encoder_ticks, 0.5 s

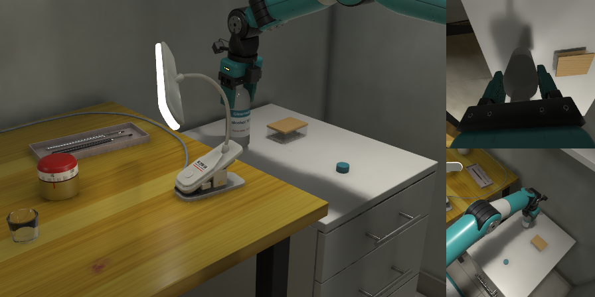R joints -3 74 46 0 52 0, 888 -70 130, 14 0 -99, 5 -100 0, 57. Torso joints 580. Camera -65 829 588, 68 -61 -41, -67 -75 0
2018,2890,2573,2050,2640,2044,57,580

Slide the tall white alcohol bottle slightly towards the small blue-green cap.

2017,2830,2710,2050,2562,2044,47,580
